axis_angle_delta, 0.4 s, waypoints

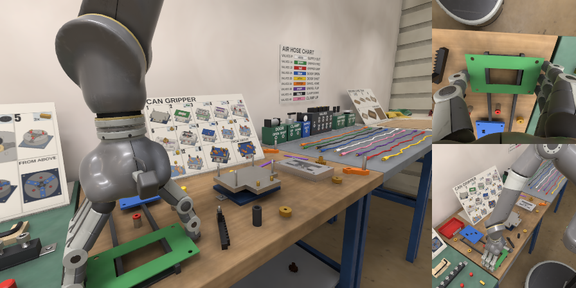R 439 319 26, 0 0 -100, -4 100 0, 145, tips 0 -85 177, 30 83 179, 0 83 179, -30 83 179. Base. Camera 153 340 241, 85 -48 -22, -50 -86 -6

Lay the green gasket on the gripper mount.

position: 0.0 0.0 0.4; gripper: 13.0; thumb: 0.0 1.4 0.4; index: 0.0 -0.9 0.2; middle: 0.0 -0.9 0.2; ring: 0.0 -0.9 0.2
